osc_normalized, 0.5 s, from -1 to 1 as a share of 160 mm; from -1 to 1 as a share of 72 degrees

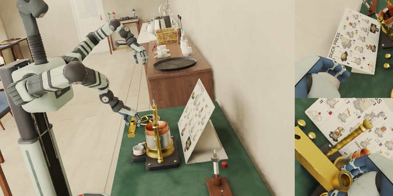R 464 8 151, -2 3 -100, 97 23 -1, 26, tips 14 22 104, 19 61 105, 4 61 105, -10 61 102. L 449 370 382, 0 0 -100, -91 42 0, 39, tips 12 -14 104, 20 -65 106, 5 -65 105, -9 -34 56. Base. Camera 927 -1211 759, -27 90 -34, 96 23 -15

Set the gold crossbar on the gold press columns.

[0.384, -0.096, 0.578, 0.019, 0.005, 0.005, 0.72, 0.000, 0.000, 0.000, 0.000, 0.000, 0.000, 0.000, 0.000, 0.000, 0.000, 0.000, 0.000, 0.000, 0.000, 0.000, 0.000, 0.000, 0.000, 0.04, 0.000, 0.000, 0.000, 0.000, 0.000, 0.000, 0.000, 0.000, 0.000, 0.000, 0.000, 0.000, 0.000, 0.000, 0.000]
